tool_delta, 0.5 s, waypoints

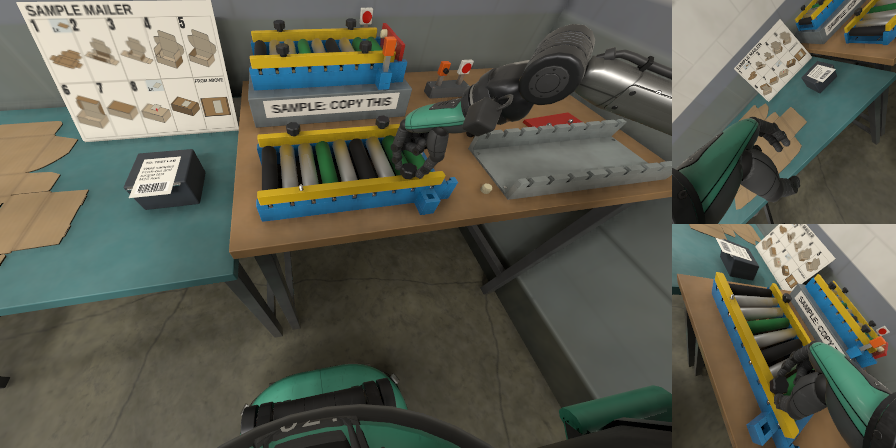R 145 297 340, 0 100 0, -71 0 71, 12, tips 10 28 124, 20 66 126, 7 44 69, -10 42 62, -22 41 56. L -586 180 22, 0 100 1, -2 1 -100, 46, tips 15 -16 124, 24 -78 126, 7 -77 125, -10 -40 66, -22 -39 59. Base. Head -10 45. Camera 1243, 2 82 58, 100 -3 0

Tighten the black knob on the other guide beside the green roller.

R500499500500500500507t507495500i494505500m500500500r500500500l500500500 L500500500500500500499t500499500i500500500m500500500r500500500l500500499 E499500
